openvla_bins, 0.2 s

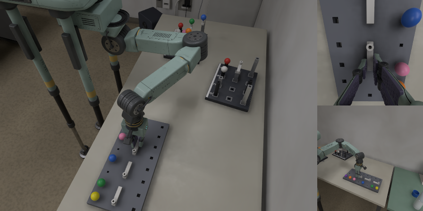R -83 147 959, 2 63 78, -96 -21 19, 13. Base. Camera 876, -1 -63 -78

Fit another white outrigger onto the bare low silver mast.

128 126 125 128 128 128 0 128 128 128
